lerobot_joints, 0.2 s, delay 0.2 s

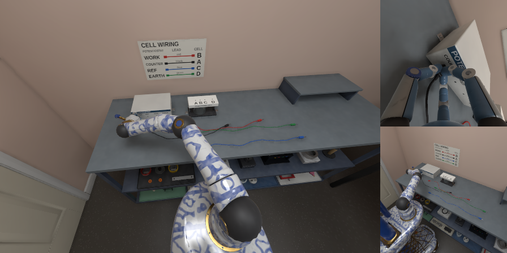R joints -17 82 61 66 48 -67 -17, 685 419 51, 84 1 -54, 27 -87 41, 3, tips 0 -12 145, 2 1 140, -12 7 146. Torso joints 586. Base. Camera 14 143 726, 64 -7 -77, -11 -99 0
{"j1.pos": -17.0, "j2.pos": 81.8, "j3.pos": 61.1, "j4.pos": 66.0, "j5.pos": 47.8, "j6.pos": -67.1, "j7.pos": -16.7, "grip.pos": 2, "thumb_x.pos": 0.0, "thumb_y.pos": -11.8, "thumb_z.pos": 145.2, "index_x.pos": 2.1, "index_y.pos": 0.8, "index_z.pos": 140.0, "middle_x.pos": -12.4, "middle_y.pos": 6.9, "middle_z.pos": 145.6, "t1.pos": 586.0, "forward.pos": 0.0, "left.pos": 0.0, "turn_left.pos": 0.0}

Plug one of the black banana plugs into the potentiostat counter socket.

{"j1.pos": -17.1, "j2.pos": 82.2, "j3.pos": 60.9, "j4.pos": 64.8, "j5.pos": 47.8, "j6.pos": -66.5, "j7.pos": -17.2, "grip.pos": 0, "thumb_x.pos": 0.0, "thumb_y.pos": -7.3, "thumb_z.pos": 142.7, "index_x.pos": -1.7, "index_y.pos": -1.3, "index_z.pos": 137.8, "middle_x.pos": -4.9, "middle_y.pos": 2.9, "middle_z.pos": 141.5, "t1.pos": 585.8, "forward.pos": 0.2, "left.pos": 0.0, "turn_left.pos": 0.0}
